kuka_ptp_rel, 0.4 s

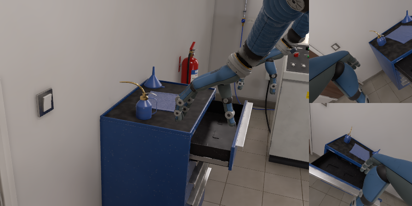R joints 161 17 -54 121 -102 34 62, 444 -671 295, -1 0 -100, 100 -7 -1, 133, tips 27 -4 198, 37 154 200, 7 155 200, -22 156 194. L joints 137 2 58 108 90 57 -77, 591 -100 338, 0 0 -100, -100 0 0, 154, tips 26 17 196, 37 -167 198, 7 -168 200, -22 -169 194. Torso joints 335. Camera 411 1042 840, 30 -88 -37, -94 -33 4

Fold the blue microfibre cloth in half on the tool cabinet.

R: PTP_REL {A1 -4.53, A2 -2.22, A3 4.91, A4 -2.30, A5 11.12, A6 -7.69, A7 6.66}
R: GRIP(97.6)
R: SET_thumb({thumb_x 0.2, thumb_y 12.4, thumb_z -0.2})
R: SET_index({index_x -0.1, index_y -15.1, index_z 0.1})
R: SET_middle({middle_x 0.1, middle_y -17.0, middle_z -0.1})
R: SET_ring({ring_x 0.1, ring_y -17.1, ring_z -0.1})
L: PTP_REL {A1 0.08, A2 -0.03, A3 0.04, A4 0.10, A5 0.00, A6 0.03, A7 0.11}
